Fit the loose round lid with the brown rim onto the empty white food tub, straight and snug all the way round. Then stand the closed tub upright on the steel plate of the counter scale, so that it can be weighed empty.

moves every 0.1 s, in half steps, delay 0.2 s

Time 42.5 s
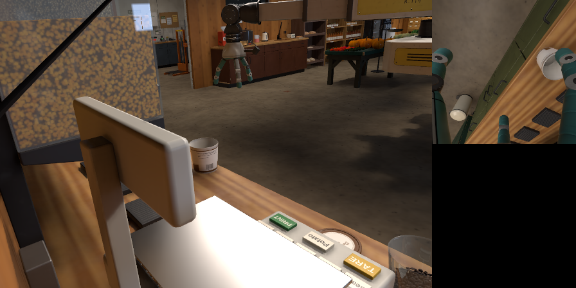C521 R517553566500600500421500439142t500418647i571541647m429541647e541492559

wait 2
R498500494
R496500483
R494500470
R492500460
R492500448
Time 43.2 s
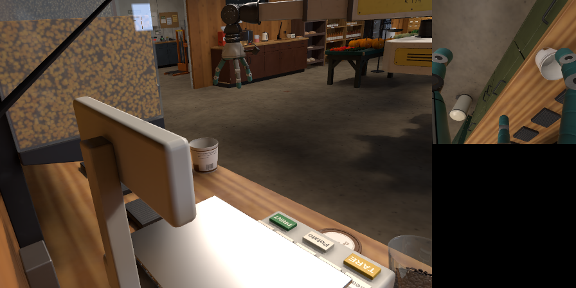C521 R516553563500600500421500439142t500418647i571541647m429541647e540492556

R491500436
R492500426
R489500416
R491500407
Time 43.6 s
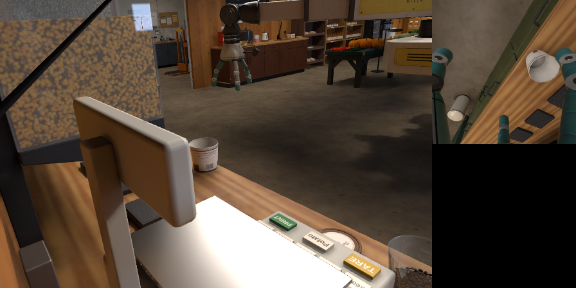C521 R514553550500600500421500439142t500418647i571541647m429541647e539492545

R494500398
R499500390
R503500382
R507500377
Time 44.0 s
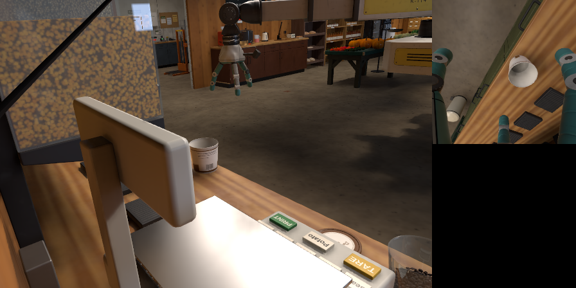C521 R513553528500600500421500439142t500418647i571541647m429541647e538492526

R513500371
R519500370
R525500368
R531500366
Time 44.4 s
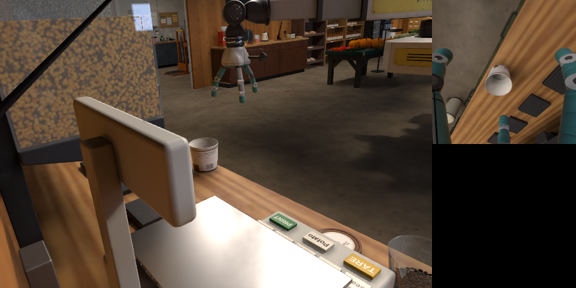C521 R516553501500600501421500439142t500418647i571541647m429541647e541492503

R536500366498498501500
R542500369
R549500371
R554500375499500498500
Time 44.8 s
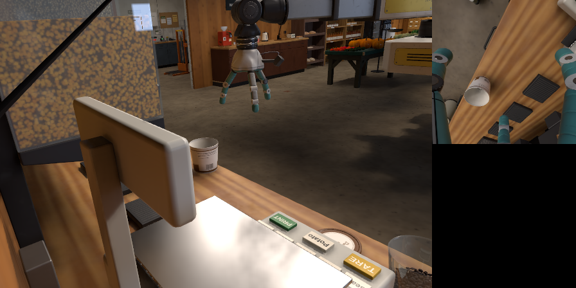C521 R524553473499600501421500438142t500418647i571541647m429541647e549492479

R557500380
R560500388
R563500396
R564500402
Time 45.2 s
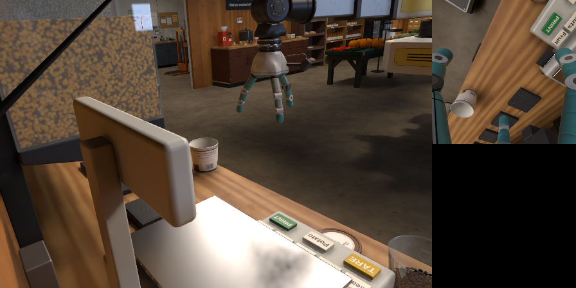C521 R536553447500600501421500438142t500418647i571541647m429541647e559492458

R563500407
R563500415
R563500425
R559500434
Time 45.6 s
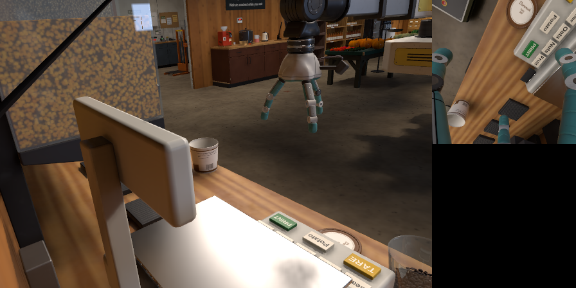C521 R550553427500600501421500438142t500418647i571541647m429541647e571492441

R552500441
R548500449499498498500
R542500458
R536500467
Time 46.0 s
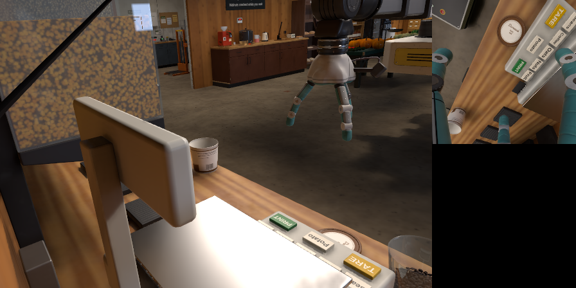C521 R562553415500600500422500438142t500418647i571541647m429541647e581492431

R528500474
R521500481
R514500488
hold
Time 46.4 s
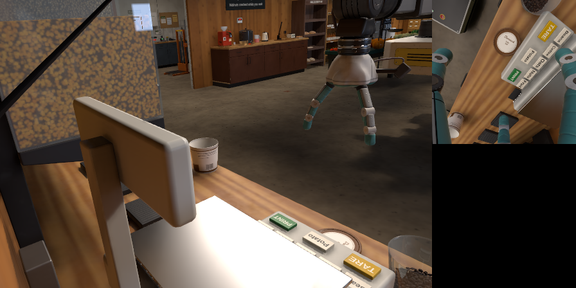C521 R568553409500600500422500438142t500418647i571541647m429541647e586492426

hold
hold
hold
R500506500e503506501
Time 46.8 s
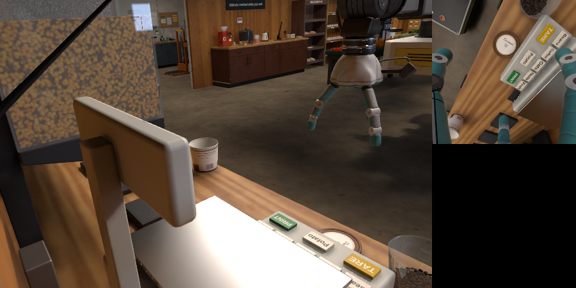C521 R569553408500600500422500438142t500418647i571541647m429541647e587492425

R500514500e503516501
R500524500e503526501
R500534500e503534501
R500542500e503542501
R500550500e503544501
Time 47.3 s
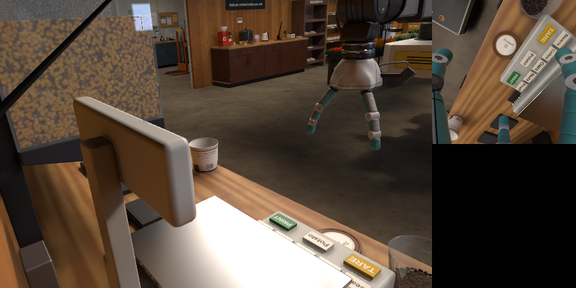C521 R569557408500600500422500438142t500418647i571541647m429541647e587496425

R500558500e503546501
R500558500e503546501
R501558502e503544501
R501560502e503544501
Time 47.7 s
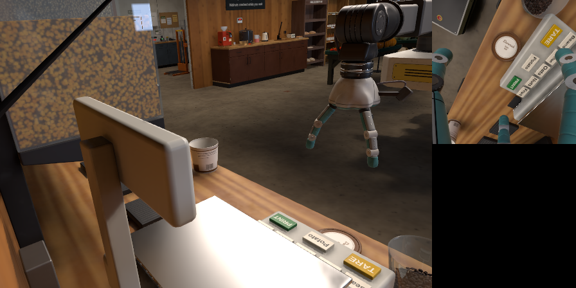C521 R569567408500600500422500438142t500418647i571541647m429541647e587506425

R500558500e503544501
R500558500e500544500
R500558500e503544501
R500558500e503544501
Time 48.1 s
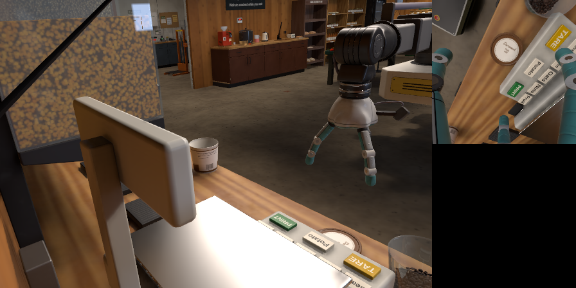C521 R569577408500600500422500438142t500418647i571541647m429541647e587516425

R500558500e503544501
R500558500e503544501
R500556500e503544501
R500560500e501544502
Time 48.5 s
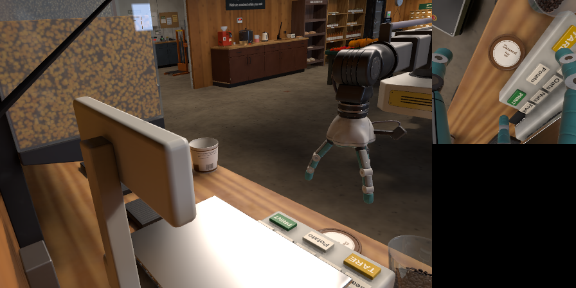C521 R569587408500600500422500438142t500418647i571541647m429541647e587526425

R500558500e501544502
R501556502e503544501
R501558502e503544501
R500556500e501544502
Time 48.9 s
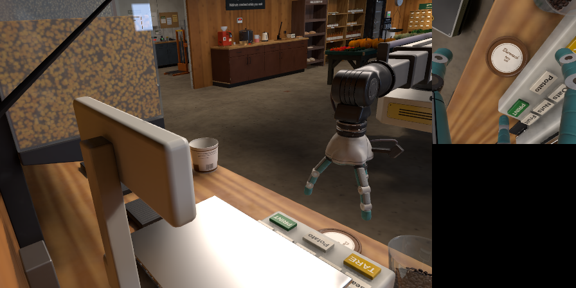C521 R569597408500600500422500438142t500418647i571541647m429541647e587536425

R500558500e500544500
R500558500e501544502
R500558500e503544501
R500556500e503544501
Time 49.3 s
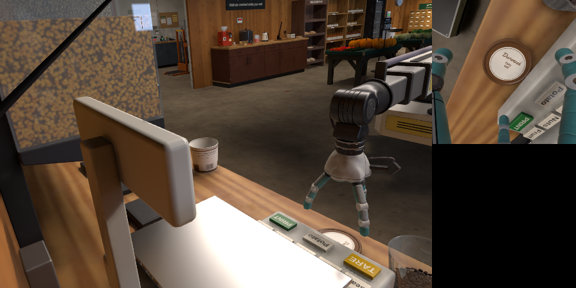C521 R569607408500600500422500438142t500418647i571541647m429541647e587546425

R500550500e503544501
R500540500e501542502
R500526500e501528502
R500512500e501512502
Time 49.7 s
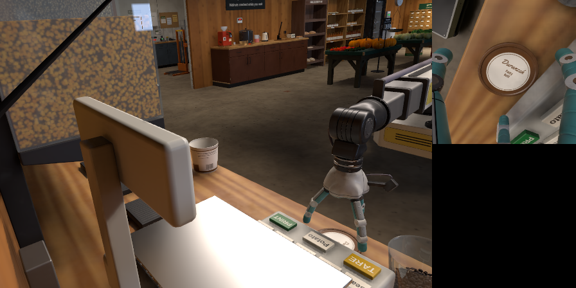C521 R569617408500600500422500438142t500418647i571541647m429541647e587556425

hold
hold
hold
R497500502
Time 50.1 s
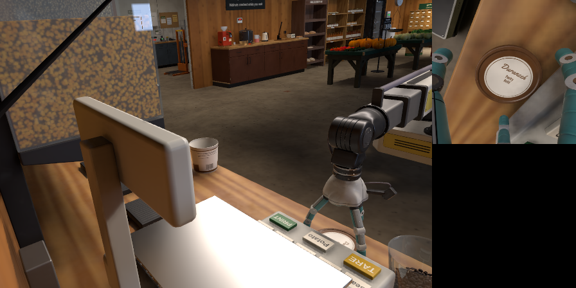C521 R569619408501600500422500438142t500418647i571541647m429541647e587558425

R489500502
R487500502
hold
hold
hold
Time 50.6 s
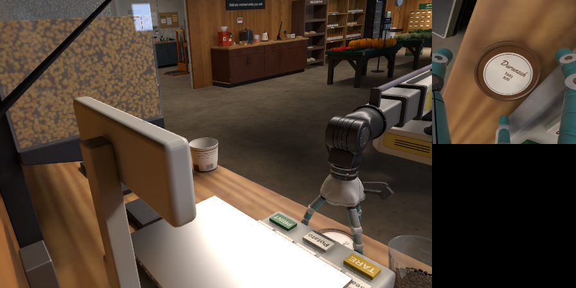C521 R567619408501600500422501438142t500418647i571541647m429541647e585558425

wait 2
R500502500
hold
R500504500
R500504500
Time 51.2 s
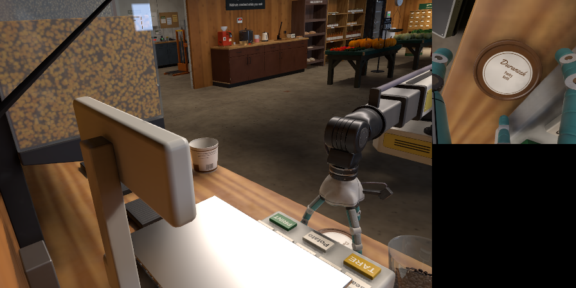C521 R567619408501600500422500438142t500418647i571541647m429541647e585558425

R500506500
R500506500
R501508502
R501508502
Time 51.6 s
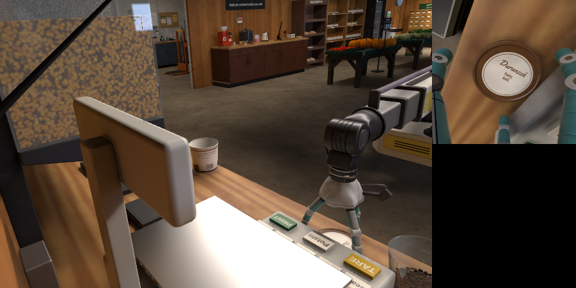C521 R567621408501600500422500438142t500418647i571541647m429541647e585559425

R500510500
R500510500
R500510500
R500510500
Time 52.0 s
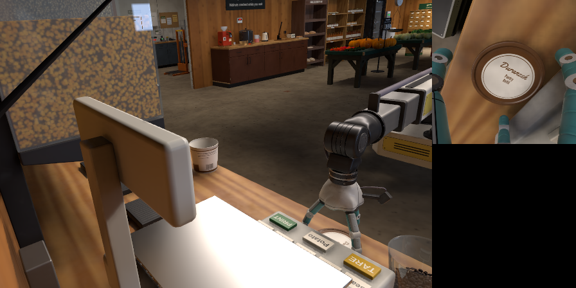C521 R567623408501600500422500438142t500418647i571541647m429541647e585561425

R500510500
R500510500
R500510500
R500510500
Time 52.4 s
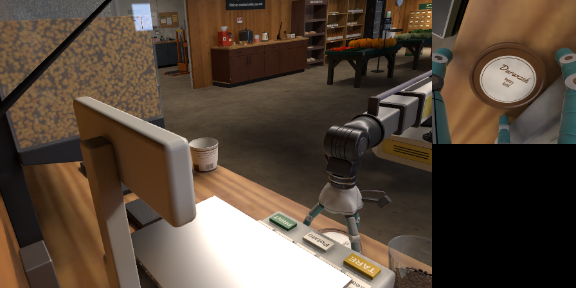C521 R567625408501600500422500438142t500418647i571541647m429541647e585563425

R500510500
R500508500
R500498500e500496500
hold
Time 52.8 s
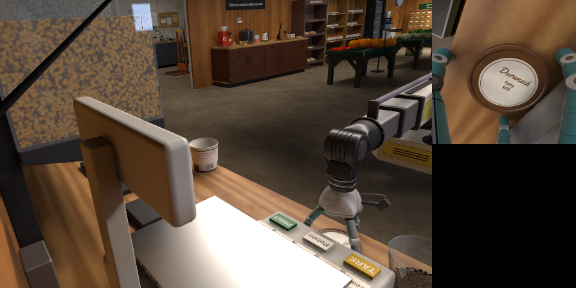C521 R567627408500600500422500438142t500418646i572542646m428542646e585565425

hold
hold
hold
R500498500m501499501
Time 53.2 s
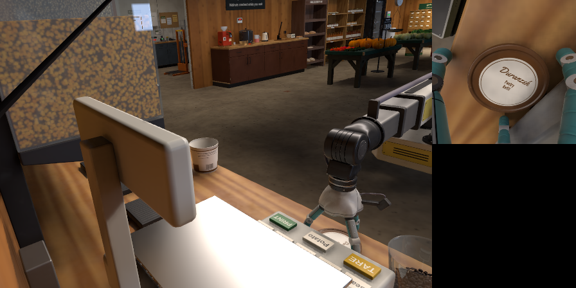C521 R567626408500600500422500438142t500418646i571541646m428541646e585565425

Ri499499501
R500498500
hold
Rm501499500
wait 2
Rt500503500i497498500m503498500
Rt500507500i494497500m506497500
Rt500510500i492495500m508496500
Rt500510500i491495500m509495500
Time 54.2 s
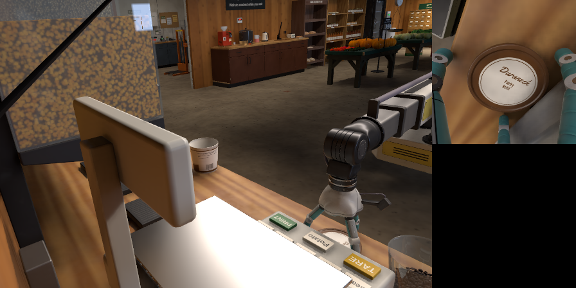C521 R567626408500600500422500438141t500421647i568539647m432539647e585564425

Rt500509500i490495500m510495500
Rt500507500i490494500m511494500
Rt500506500i490494500m511493500
Rt500506500i489493500m511494501
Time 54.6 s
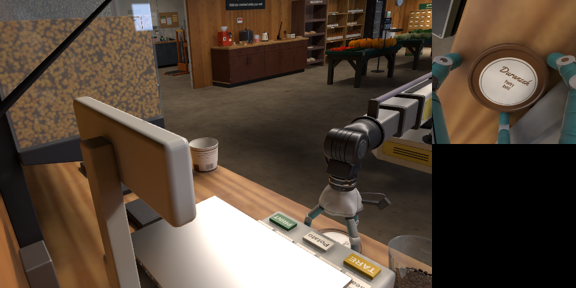C521 R567626408500600500422500438120t500432647i559534646m441534646e585564425

Rt500507500i499499500m502499501
Rt500503501i490494501m512494501
R501498502t500511502i479488501m523487500
R505498504t500520501i467481498m533480497
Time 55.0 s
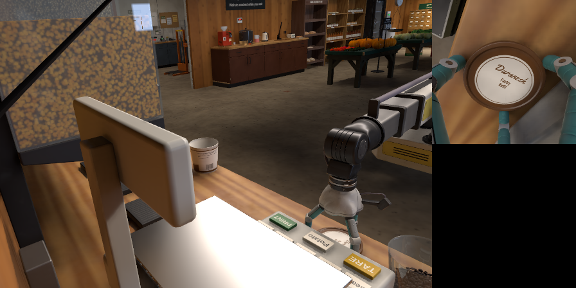C521 R567626408500600500422500438113t500435646i556533646m444532646e585564426

R507500507m531482497
R509500506i470483498
R506500506
R505500504
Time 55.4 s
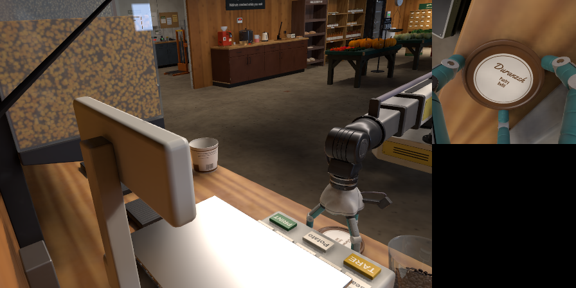C521 R568626409500600500422500438110t500435647i555531646m447530646e586564426

hold
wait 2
R501494502e498492501
R501480502e498480501
R501464502e498464501
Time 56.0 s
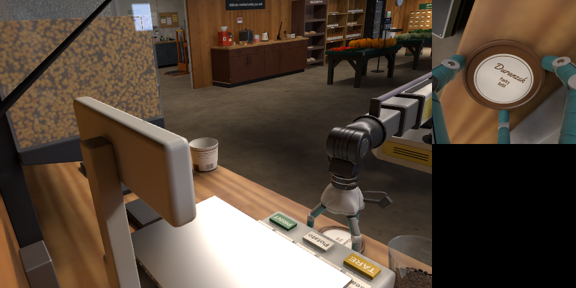C521 R569626410500600500422500438110t500435647i555531646m447530646e587564427

R500450500i470482498m529484498e500456500
R500442500e499454498
R500442500e500454500
R500442500e500454500
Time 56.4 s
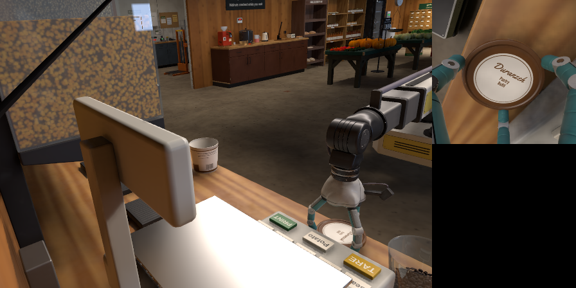C521 R569618410500600500422500438110t500434647i555531646m447530646e587555427

R500442500e500456500
R500440500e500456500
R500442500e500456500
R500440500e500456500
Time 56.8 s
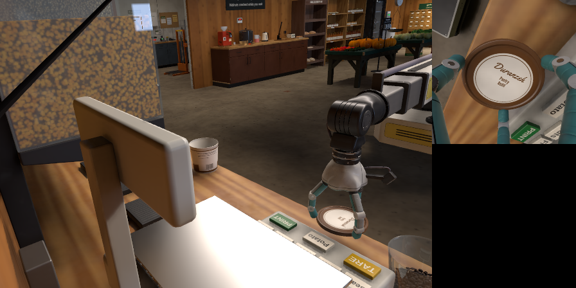C521 R569608410501600500422501438110t500434647i555530646m447530647e587545427

R500444500e500456500
R501454502e500456500
R501470502e500472500
R500490500
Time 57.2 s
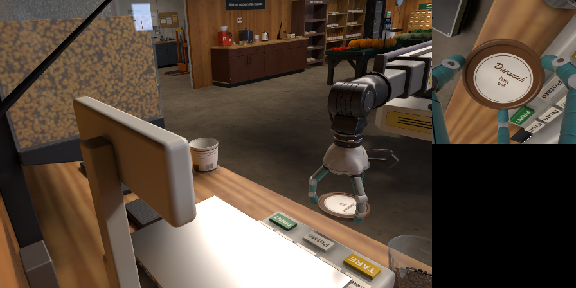C521 R569598410501600500422501438110t500434647i555530646m447530647e587535427

hold
hold
hold
hold
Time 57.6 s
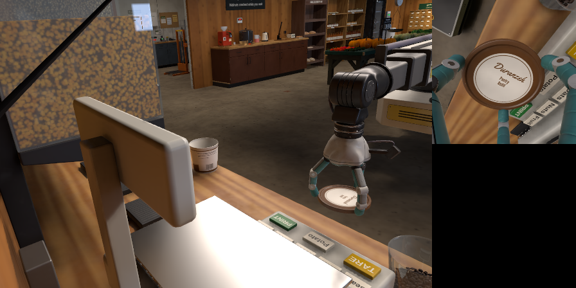C521 R569596410501600500422500438110t500434647i555530646m447530647e587534427

R497500502
R490500507
R479500512t500522501i471481498m528483497
R467500519
R454500528
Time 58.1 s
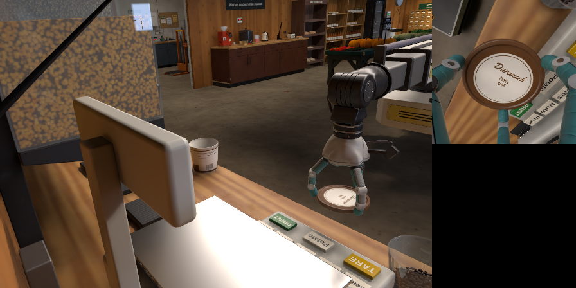C521 R567596411501600500422500438110t500434647i555530646m447530647e585534428

R443500538498500501500
R433500544
R426500554
R418500564
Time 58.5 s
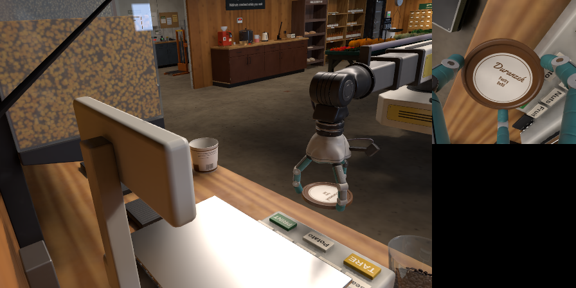C521 R557596417500600499422500438110t500433647i555529647m447529647e575534434

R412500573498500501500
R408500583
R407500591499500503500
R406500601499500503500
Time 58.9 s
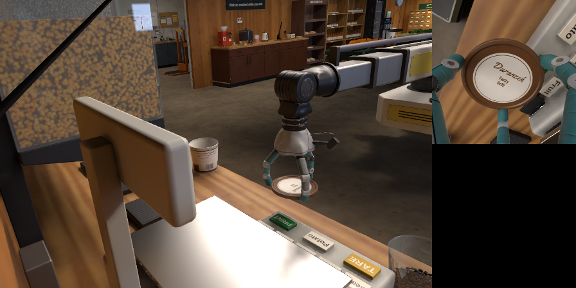C521 R539596431500600498422499437110t500433647i555529647m447529647e558534447

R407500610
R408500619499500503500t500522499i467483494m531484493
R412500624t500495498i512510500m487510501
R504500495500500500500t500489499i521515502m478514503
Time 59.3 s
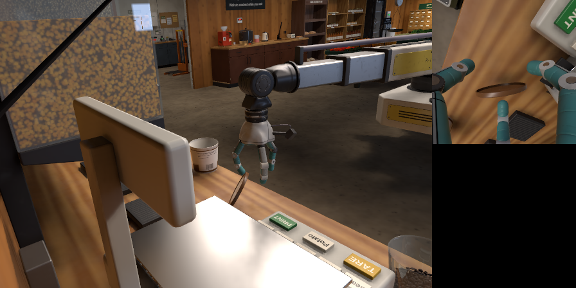C521 R518596453499600497422498437058t500454648i530514645m471515644e540534466

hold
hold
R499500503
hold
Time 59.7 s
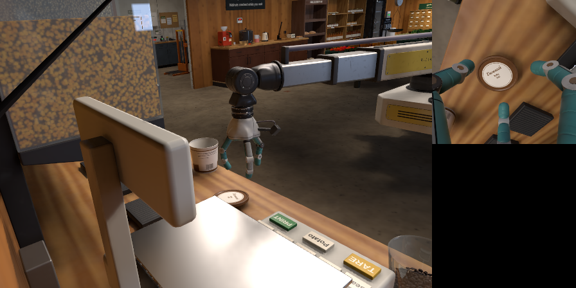C521 R517595455499600497422497437090t500446647i546527646m454526647e541534466

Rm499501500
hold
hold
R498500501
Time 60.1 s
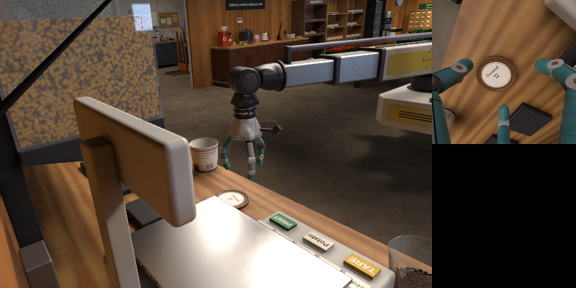C521 R516596455499600497422497437094t500445647i547528646m452527646e540534466

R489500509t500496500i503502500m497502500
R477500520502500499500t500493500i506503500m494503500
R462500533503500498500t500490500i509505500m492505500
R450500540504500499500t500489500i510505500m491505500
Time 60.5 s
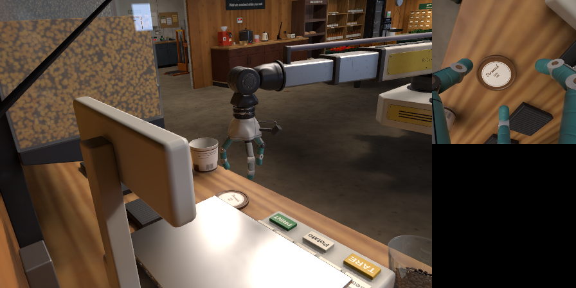C521 R515596457499600497422497437098t500443647i549528646m451529646e538534467

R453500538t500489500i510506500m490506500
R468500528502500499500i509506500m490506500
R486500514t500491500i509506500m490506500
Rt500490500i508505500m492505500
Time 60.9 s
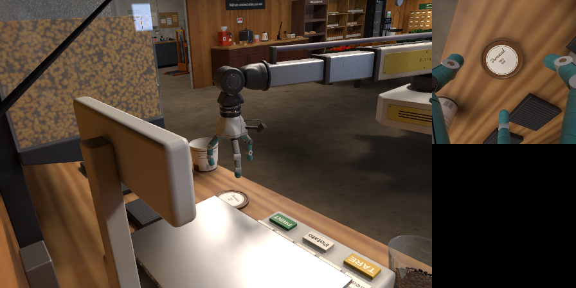C521 R505596464500600499422499437125t500429647i561535647m439535647e529534472

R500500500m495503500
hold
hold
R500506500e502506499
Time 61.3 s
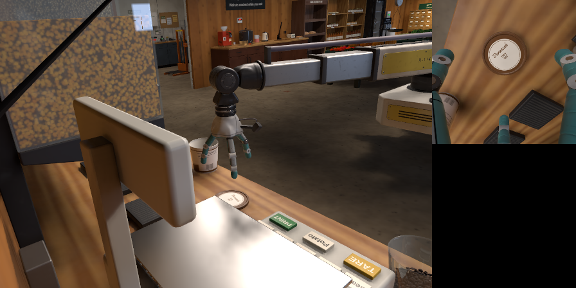C521 R504596465500600500422500437142t500418647i571541646m429541647e528534472

R500518500e502520499
R500536500e502534499
R500550500e502544499
R500558500e502546499
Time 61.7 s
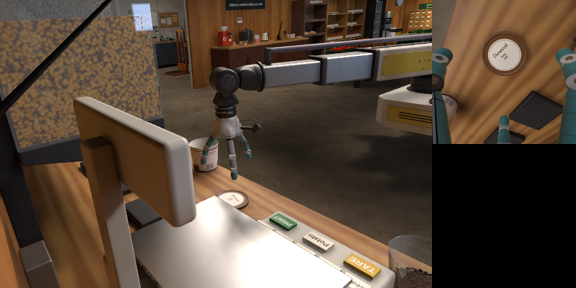C521 R504598465500600500422500437142t500418647i571541646m429541647e528538472

R500558500e502546499
R500558500e502544499
R500558500e502544499
R500556500e502544499
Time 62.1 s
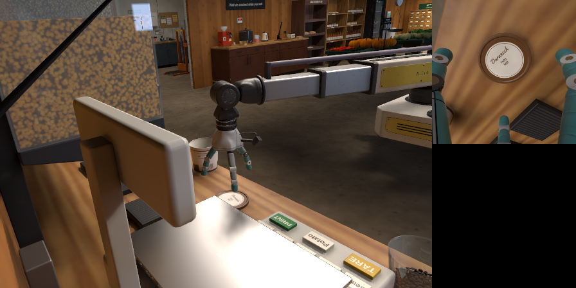C521 R504608465500600500422500437142t500418647i571541646m429541647e528548472

R501554502e502544499
R501546502e502544499
R500532500e502532499
hold
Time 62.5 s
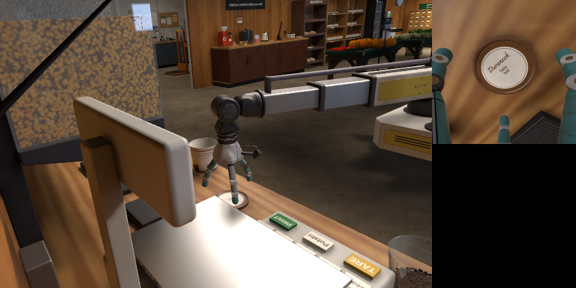C521 R504618465500600500422500437142t500418647i571541646m429541647e528558472

hold
hold
hold
hold
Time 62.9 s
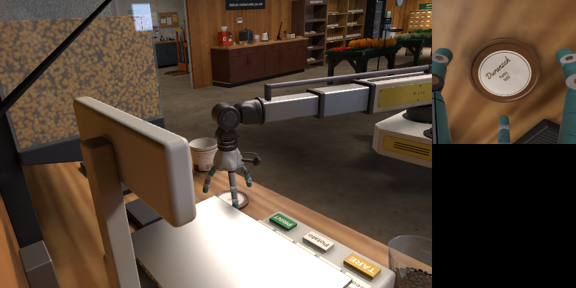C521 R504621465500600500422500437142t500418647i571541646m429541647e528560472

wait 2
R500502500
R501504502
R501506502
R500506500
R500508500
